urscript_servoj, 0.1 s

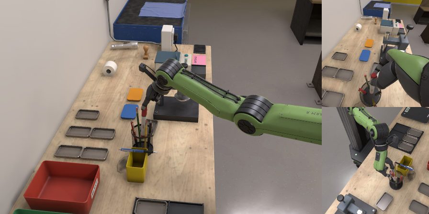R joints 60 35 40 -75 82, 664 -581 191, 48 13 -87, -13 -97 -21, 5, tips 16 32 124, 16 60 125, 7 45 62, -10 43 55. Torso joints 803. Camera 501 381 869, 9 -81 -58, -99 -11 0
servoj([1.0464, 0.6170, 0.7062, -1.3011, 1.4352])
rq_move(242)
set_thumb([0.016, 0.032, 0.124])
set_index([0.016, 0.060, 0.125])
set_middle([0.007, 0.045, 0.062])
set_ring([-0.010, 0.043, 0.055])
set_torso([0.803])

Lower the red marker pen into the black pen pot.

servoj([1.0222, 0.6096, 0.6717, -1.2479, 1.4512])
rq_move(255)
set_thumb([0.018, 0.050, 0.118])
set_index([0.019, 0.044, 0.119])
set_ring([-0.010, 0.042, 0.056])
